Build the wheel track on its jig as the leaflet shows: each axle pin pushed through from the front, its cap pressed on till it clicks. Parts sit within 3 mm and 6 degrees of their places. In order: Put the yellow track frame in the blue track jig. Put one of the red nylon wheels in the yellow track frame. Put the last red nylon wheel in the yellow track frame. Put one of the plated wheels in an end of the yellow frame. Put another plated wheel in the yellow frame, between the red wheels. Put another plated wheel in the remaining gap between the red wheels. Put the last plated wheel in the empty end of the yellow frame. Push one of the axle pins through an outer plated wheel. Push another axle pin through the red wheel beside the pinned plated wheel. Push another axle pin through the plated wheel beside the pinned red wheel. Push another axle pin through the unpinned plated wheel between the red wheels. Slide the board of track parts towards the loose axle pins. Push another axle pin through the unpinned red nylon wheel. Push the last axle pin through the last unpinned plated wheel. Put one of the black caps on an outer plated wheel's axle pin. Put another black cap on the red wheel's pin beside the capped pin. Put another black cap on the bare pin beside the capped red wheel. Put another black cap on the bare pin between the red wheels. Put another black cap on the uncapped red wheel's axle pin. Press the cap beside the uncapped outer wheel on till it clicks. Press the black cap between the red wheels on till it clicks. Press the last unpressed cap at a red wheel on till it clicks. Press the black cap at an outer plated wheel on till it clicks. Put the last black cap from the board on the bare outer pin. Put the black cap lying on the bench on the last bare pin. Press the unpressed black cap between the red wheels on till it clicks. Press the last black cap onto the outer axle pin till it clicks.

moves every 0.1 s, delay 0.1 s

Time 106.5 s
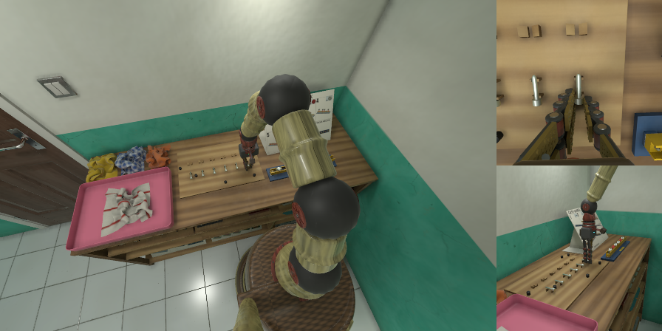C558 R501723385500600499597501525013e520567329

R502487499
R502482499
R503478498
R505477496
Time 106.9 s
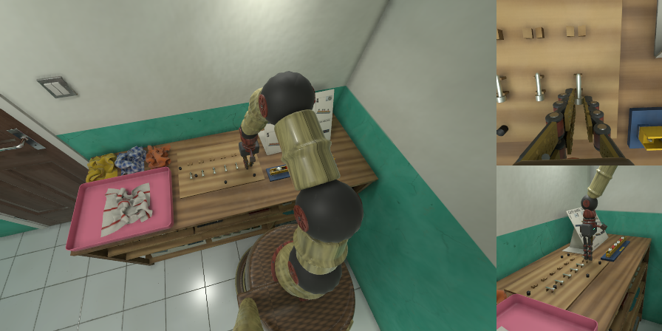C558 R501717385500600500597500525012e521563325

R513480490
R522485484
R531492478
R536496474500500500500
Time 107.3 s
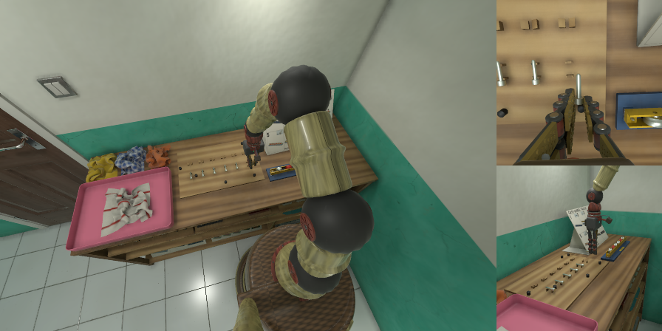C558 R510711379499600500597501525012e527556319

R538498472
R537498471
R536498472
R535498474
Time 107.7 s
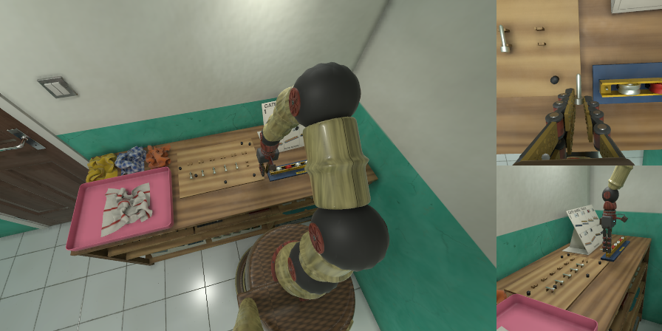C558 R525710367499600501597501525012e534552313

R533501478
R530503484
R527507492
R523510498
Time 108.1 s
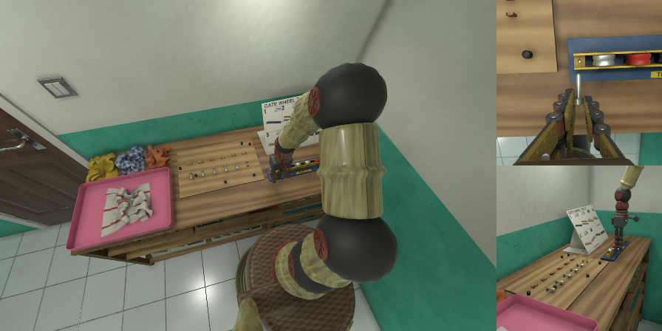C558 R538712361499600500597501525012e541551311

R519512502
R516510503
R512508502
R508505503
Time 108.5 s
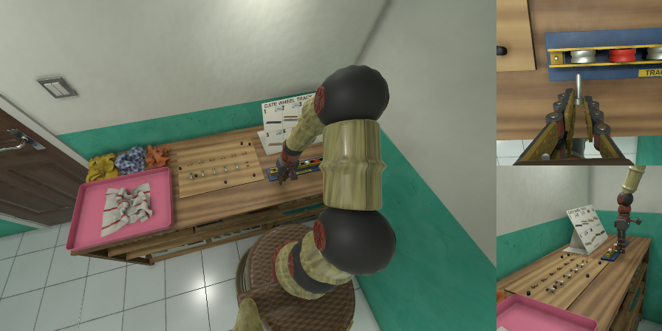C558 R545718361499600500597501525012e544554315

R504503503
R500501502
R499500500
hold
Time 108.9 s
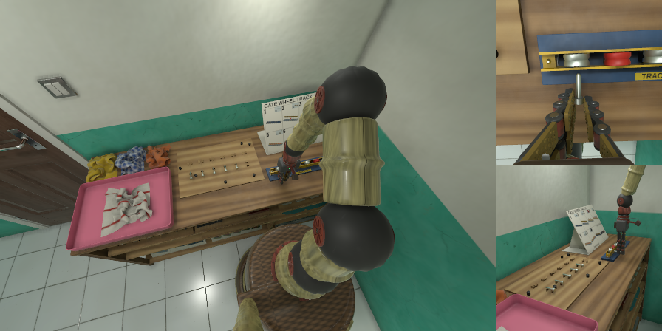C558 R546719363500600500597500525012e545555316

hold
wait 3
R499499499
hold
hold
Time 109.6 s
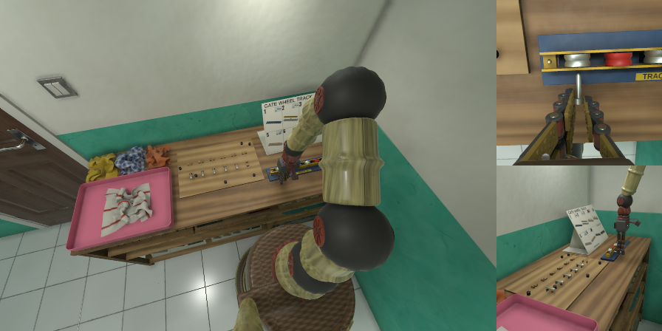C558 R545719363500600500597500525012e545556316

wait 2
R500499500500498500500
hold
R500499501
R500498502
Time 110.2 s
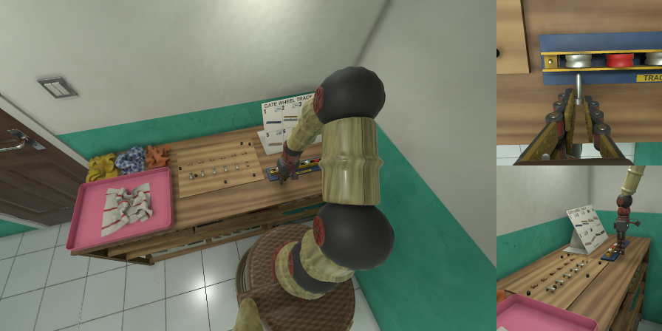C558 R545719363500600500596500527012e544556317

R500498502
R500498502
R499498502
R499499503
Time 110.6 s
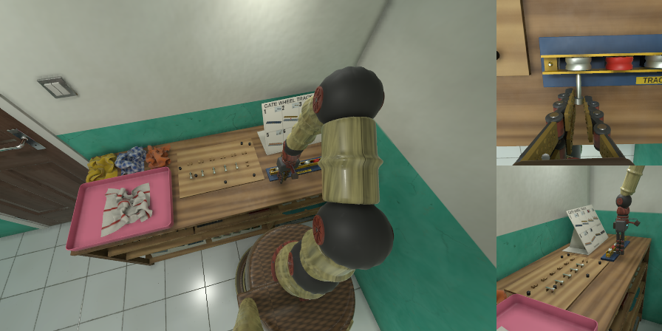C558 R545719364500600500596501527012e544556317

R499499504
R499499504
R499498504
R499498503
